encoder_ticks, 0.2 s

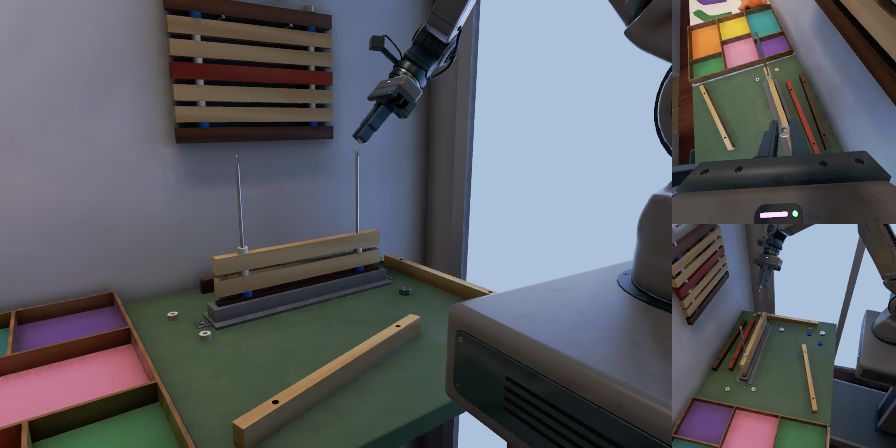R joints 7 35 -8 88 49 72 62, 629 27 301, 9 66 -75, 99 -14 0, 15. Torso joints 580. Base. Camera -103 461 315, 87 -45 -21, -46 -89 -1
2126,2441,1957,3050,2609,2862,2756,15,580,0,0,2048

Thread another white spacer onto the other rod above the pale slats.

2119,2453,1960,3034,2614,2855,2769,11,580,0,0,2048
